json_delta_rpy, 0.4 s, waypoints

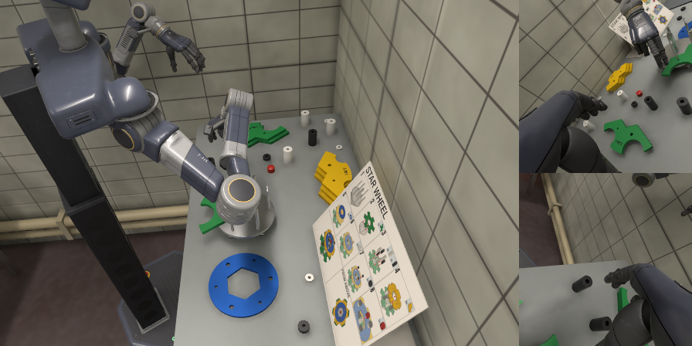R 333 -107 196, 10 1 -99, -23 97 -2, 96, tips 15 -12 123, 24 105 124, 7 106 126, -10 40 66, -21 38 60. L 372 225 313, 10 -18 -98, -46 86 -21, 96, tips 15 12 123, 21 -106 124, 4 -106 125, -13 -107 122, -28 -104 102. Base. Camera -30 -1004 974, 34 64 -69, 84 -53 -7

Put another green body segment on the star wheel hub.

{"right": {"position": {"x": 103.8, "y": 95.2, "z": -45.2}, "rotation": {"roll": 0.5, "pitch": -0.2, "yaw": -15.5}, "thumb": {"thumb_x": -0.2, "thumb_y": 0.5, "thumb_z": 0.1}, "index": {"index_x": 0.1, "index_y": 0.1, "index_z": 0.2}, "middle": {"middle_x": 0.1, "middle_y": -0.1, "middle_z": 0.0}, "ring": {"ring_x": 0.0, "ring_y": 0.0, "ring_z": 0.2}, "little": {"little_x": 0.5, "little_y": -0.5, "little_z": 0.1}}, "left": {"position": {"x": -0.5, "y": 0.2, "z": 0.1}, "rotation": {"roll": -0.1, "pitch": 0.0, "yaw": 0.0}}, "base": {"forward": -0.2, "left": 0.1, "turn_left": 0.0}}
